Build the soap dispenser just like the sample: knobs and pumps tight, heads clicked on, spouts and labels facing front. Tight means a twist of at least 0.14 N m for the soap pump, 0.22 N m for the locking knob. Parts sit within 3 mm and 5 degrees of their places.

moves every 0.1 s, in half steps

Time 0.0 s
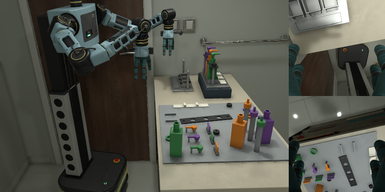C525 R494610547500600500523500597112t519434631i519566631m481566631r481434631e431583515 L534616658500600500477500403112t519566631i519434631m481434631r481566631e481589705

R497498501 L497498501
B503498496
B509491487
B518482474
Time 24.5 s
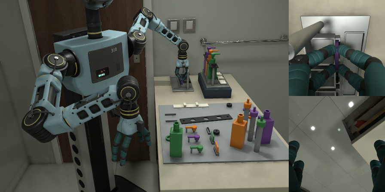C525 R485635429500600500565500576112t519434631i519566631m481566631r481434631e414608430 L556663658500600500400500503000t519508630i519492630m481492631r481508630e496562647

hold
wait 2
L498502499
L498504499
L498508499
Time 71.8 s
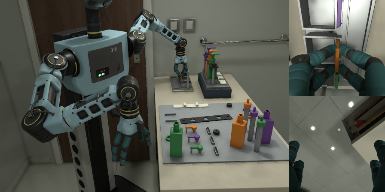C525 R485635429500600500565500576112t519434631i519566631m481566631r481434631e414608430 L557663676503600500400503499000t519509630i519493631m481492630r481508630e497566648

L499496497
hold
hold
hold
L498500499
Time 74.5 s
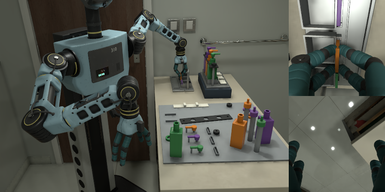C525 R485635429500600500565500576112t519434631i519566631m481566631r481434631e414608430 L557663676503600500400503499000t519509630i519493630m481492630r481508630e497566648

L500496496
hold
L501500498
hold
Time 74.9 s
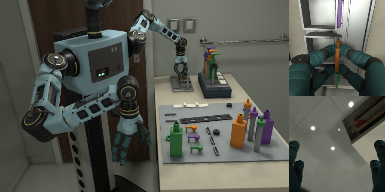C525 R485635429500600500565500576112t519434631i519566631m481566631r481434631e414608430 L557663676503600500400503499000t519509630i519493630m481492630r481508630e498565648

L500502500
L498502499
L496504499
hold
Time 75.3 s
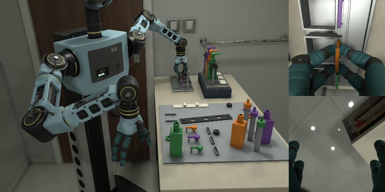C525 R485635429500600500565500576112t519434631i519566631m481566631r481434631e414608430 L557663676503600500400503499000t519509630i519493630m481492630r481508630e498566648

L498502499
L498502499
L498502499
L498502499502500501500
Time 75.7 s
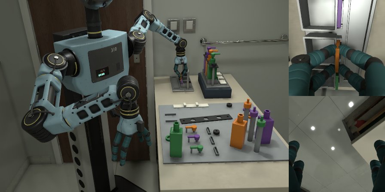C525 R485635429500600500565500576112t519434631i519566631m481566631r481434631e414608430 L557664676503600500400503499000t519509630i519493630m481492630r481508630e498566648

L498502499504500501500
L498502499
L498502499504500501500
L497502501504500500500
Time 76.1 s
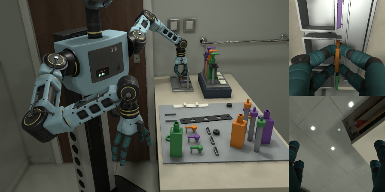C525 R485635429500600500565500576112t519434631i519566631m481566631r481434631e414608430 L557664675502600501400502499000t519509630i519493630m481492630r481508630e499566648

L497502501
L497502501
L498502499502500501500
L498504499504500501500
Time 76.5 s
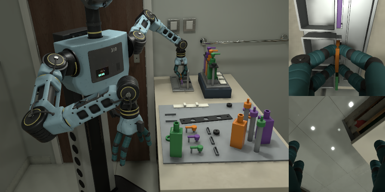C525 R485635429500600500565500576112t519434631i519566631m481566631r481434631e414608430 L557665676502600503400502500000t519509630i519493630m481492630r481508630e499565648

hold
L497504501
hold
L497502501503500499500
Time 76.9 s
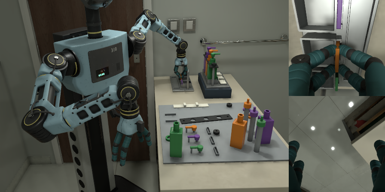C525 R485635429500600500565500576112t519434631i519566631m481566631r481434631e414608430 L557666675501600505400501500000t519509630i519493630m481492630r481508630e500565648

L497502501
L497502501
L497502501
L497502501
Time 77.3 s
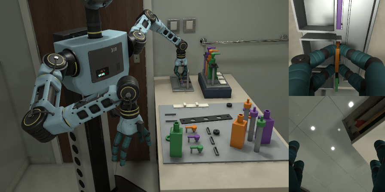C525 R485635429500600500565500576112t519434631i519566631m481566631r481434631e414608430 L557666675501600506400501500000t519509630i519493630m481492630r481508630e500565648

L497502501
L497502501
L497504501
hold
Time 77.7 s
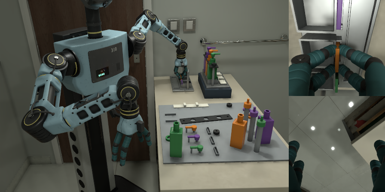C525 R485635429500600500565500576112t519434631i519566631m481566631r481434631e414608430 L557667675501600506400501500000t519509630i519493630m481492630r481508630e500565648

L497502501
L498502499
L498502499
L497504501
